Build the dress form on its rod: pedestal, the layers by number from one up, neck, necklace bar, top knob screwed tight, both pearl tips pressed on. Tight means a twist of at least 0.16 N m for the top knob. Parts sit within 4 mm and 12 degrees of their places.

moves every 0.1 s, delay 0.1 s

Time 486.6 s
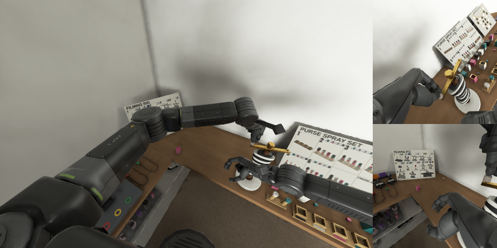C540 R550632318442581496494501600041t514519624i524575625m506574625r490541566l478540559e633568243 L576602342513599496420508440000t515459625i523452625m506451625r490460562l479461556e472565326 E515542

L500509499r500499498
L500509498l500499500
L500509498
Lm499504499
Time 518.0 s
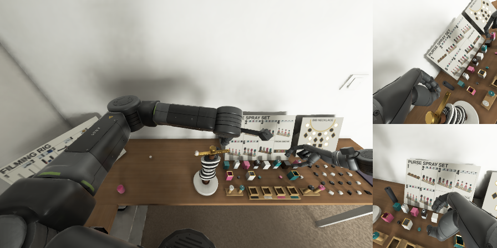C541 R629630334442581500502501600041t514519624i524575625m506574625r490541566l478540559e634568239 L541599334500600501461501408000t515455623i524448625m506450625r490458556l478458551e455557330 E515542

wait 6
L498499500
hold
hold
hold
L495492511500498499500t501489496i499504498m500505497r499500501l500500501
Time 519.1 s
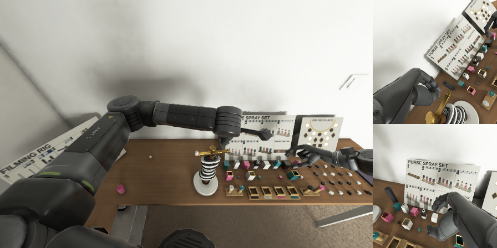C541 R629630334442581500502501600041t514519624i524575625m506574625r490541566l478540559e634568239 L541599335500600501461501408000t515455623i524448625m506450625r490457556l478458551e454558330 E515542

L490486523500496499500t500500499i500497500m500497500r499500503
L477485532500495500500t500512501i501489501m500488501r500501505l501501504
L464491533500494500500t499516501i500487501m500486501r500502505l501502505
L454502527500493500500r500501504
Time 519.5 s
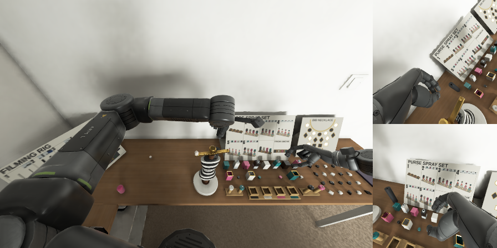C541 R629630334442581500502501600041t514519624i524575625m506574625r490541566l478540559e633568239 L531595347500600501469501405015t515468624i524437626m506438626r490458561l478460556e446556330 E515542

L451513518500493500500e458506496
L450522511500493500500m500498500r500500502l500500502e457510493
L451526509500493500500r500500502e456513490
L451531508500493500500r500500502l500500502e459514488
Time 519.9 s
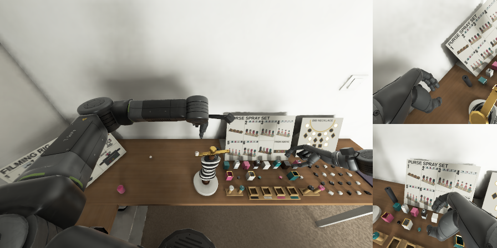C541 R629631334442581500502501600041t514519624i524575625m506574625r490541566l478540559e634568240 L512605352500600501478501402023t515472624i524434626m507434626r490458564l478460558e429561328 E515541

L452533508500494500500
L452534507500494500500r500501501
L452533506500494500500l501501501
L453533506500494500500r500501501
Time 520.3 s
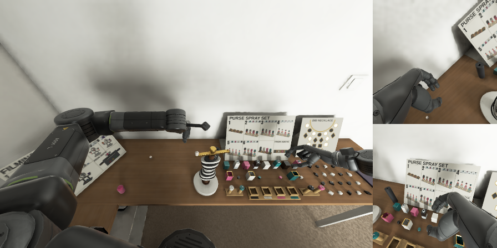C541 R629631334442581500502501600041t514519624i524575625m506574625r490541566l478540559e634568239 L495617355500600501485501401023t515472624i524434626m507434626r490459565l478460559e413566321 E515542

L454534506500494500500
L454535507500495500500e470507479
L454535507500495500500e472505479
L453535507500495500500e474503479
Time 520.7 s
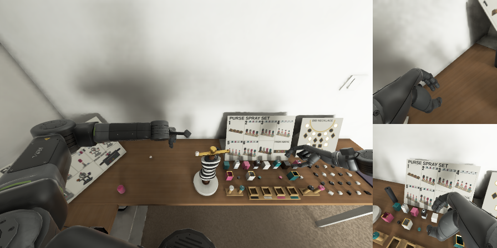C541 R630631334442581500502501600041t514519624i524575625m506574625r490541566l478540559e634568240 L475633358500600501493501400023t515472624i524434626m507434626r490460566l479461560e401569313 E515541

L454535508501495500500
L455534509501495500500
L456535508500495500500
L457535508500495500500
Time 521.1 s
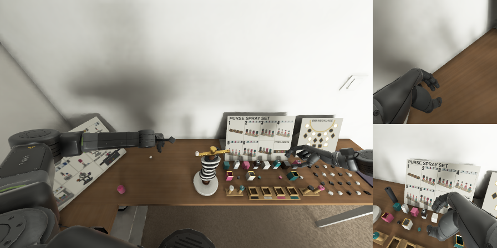C541 R630631334442581500502501600041t514519624i524575625m506574625r490541566l478540559e634568240 L460645362500600501499501400023t515472624i524434626m507434626r490460566l479461560e392572305 E515542

L458536508500496500500
L459536507501496500500
L460534506501496500500
L466529505e496504494
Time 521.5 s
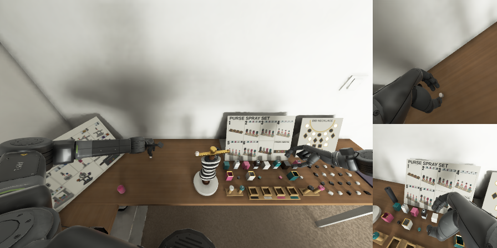C541 R630631334442581500502501600041t514519624i524575625m506574625r490541566l478540559e634568240 L444660365500600501505501400023t515472624i524434626m507434626r490460566l479461560e389575300 E515542

L475521504500498500500e499502498
L487510502
L495503500500499500500
hold
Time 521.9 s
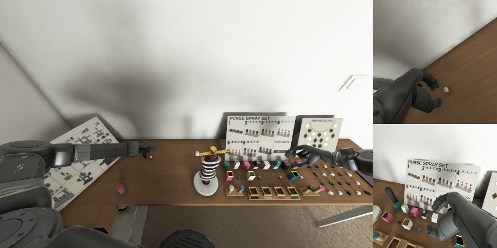C541 R630631334442581500502501600041t514519624i524575625m506574625r490541566l478540559e634568240 L437666366500600501507501400023t515472624i524434626m507434626r490460566l479461560e388575299 E515542

hold
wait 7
L501499499
hold
hold
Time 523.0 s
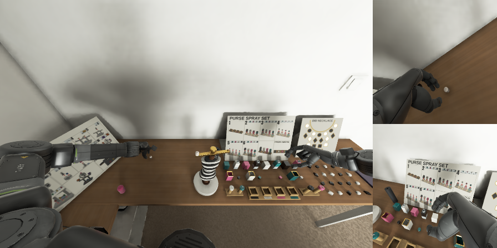C541 R630631334442581500502501600041t514519624i524575625m506574625r490541566l478540559e634568240 L438666366500600501507501400023t515472624i524434626m507434626r490460566l479461560e389575300 E515542

hold
L503508504
L507517509
L509522510
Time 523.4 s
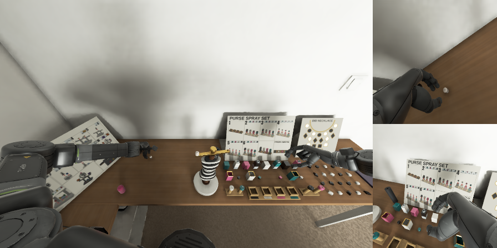C540 R630631334442581500502501600041t514519624i524575625m506574625r490541566l478540559e634568240 L440670368500600501507501400023t515472624i524434626m507434626r490460566l479461560e391577301 E515542

L507521508
L503518503
L501514499
L500508498
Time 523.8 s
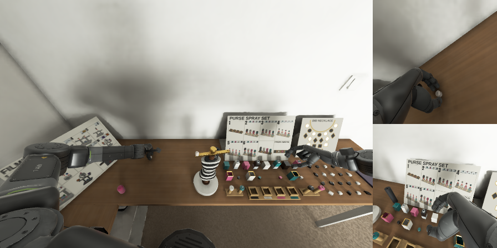C541 R630631334442581500502501600041t514519624i524575625m506574625r490541566l478540559e634568239 L441677370500600501507501400023t515472624i524434626m507434626r490460566l479461560e395582303 E515542

hold
hold
hold
hold
L498501500t501500500
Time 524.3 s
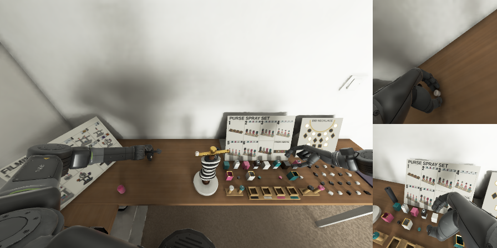C540 R630631334442581500502501600041t514519624i524575625m506574625r490541566l478540559e634568240 L441677370500600501507501400023t515472624i524435626m507434626r490460566l479461560e396583303 E515542

hold
L498501500t501500500i500499500
hold
Li500499499m500500499
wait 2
Lt500494500i500503501m500504501
Li500503501
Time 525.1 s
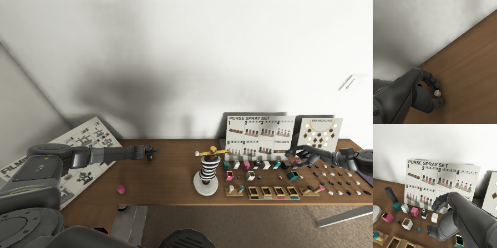C540 R630631334442581500502501600041t514519624i524575625m506574625r490541566l478540559e634568240 L441678370500600501507501400024t515473625i524434625m506435625r490460566l479461560e396583304 E515542

Li500504500m500504500
Lt500492500i500506500m500506500
Lt500493499
Lt500491499i500505500m500505500
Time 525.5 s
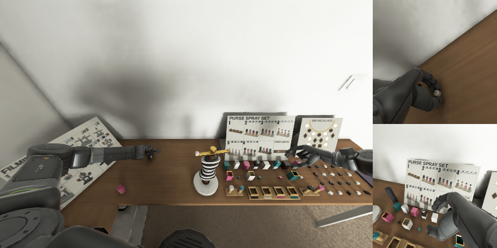C540 R630631334442581500502501600041t514519624i524575625m506574625r490541566l478540559e634568240 L441677370500600501507501400014t515469626i524440626m507441626r490460566l479461560e396583304 E515542

Li500506500
Lt500494498i500502499m500502499
Lt501488496i499504498m499505497r500500499l500500499
Lt501482494i498506497m499507496r500500497l501500497
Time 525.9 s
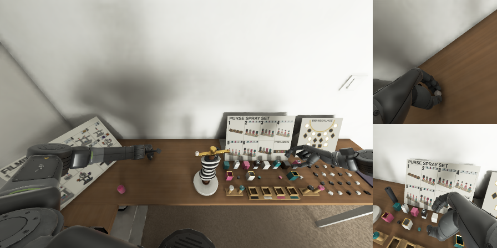C540 R630631334442581500502501600041t514519624i524575625m506574625r490541566l478540559e634568240 L441677370500600501507501400010t515468625i524443626m507443626r490460566l479461560e396583304 E515542

Lt502481493i498507497m499508496
Lt502482494i498508497m500507497r500500497l501499497
L499501500r500500497l501500497
hold
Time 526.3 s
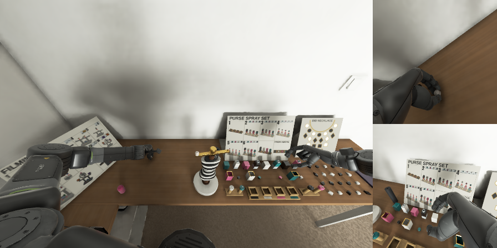C540 R630631334442581500502501600041t514519624i524575625m506574625r490541566l478540559e634568240 L441678370500600501507501400007t515465624i524442625m506444625r490460562l479461556e396583304 E515542

Lt501483494r500500497l500500498
hold
L499498499r500499497l500499498
L498491499
L498486500
